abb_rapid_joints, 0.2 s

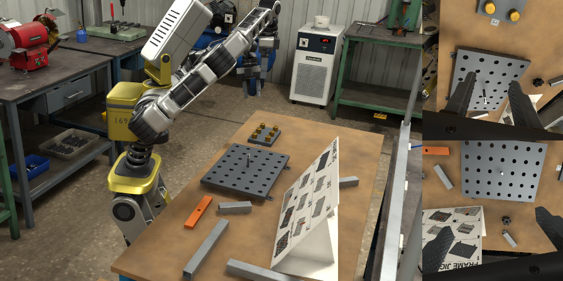R joints 134 -5 -92 48 -51 113 -119, 401 44 448, 0 0 -100, 0 100 0, 110. L joints 54 86 -32 107 -69 94 -79, 378 366 234, 16 -37 -92, 95 -19 24, 44. Torso joints 432. Base. Camera 344 -1489 915, -6 90 -44, 99 9 4
T_ROB_R: MoveAbsJ [134.5,-5.1,-92.3,48.2,-50.7,113.3,-119.2], vmax, fine, tool0;
T_ROB_R: g_MoveTo 110.0;
T_ROB_L: MoveAbsJ [53.6,85.7,-32.3,106.9,-69.2,94.1,-79.4], vmax, fine, tool0;
T_ROB_L: g_MoveTo 44.5;
Set_torso [431.6];
Set_base [0.0,0.0,0.0];

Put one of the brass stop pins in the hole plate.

T_ROB_R: MoveAbsJ [134.5,-5.4,-92.1,47.5,-50.9,113.7,-119.4], vmax, fine, tool0;
T_ROB_L: MoveAbsJ [63.3,80.1,-47.9,102.2,-76.6,92.9,-71.7], vmax, fine, tool0;
Set_torso [429.7];
Set_base [-0.2,0.0,0.0];
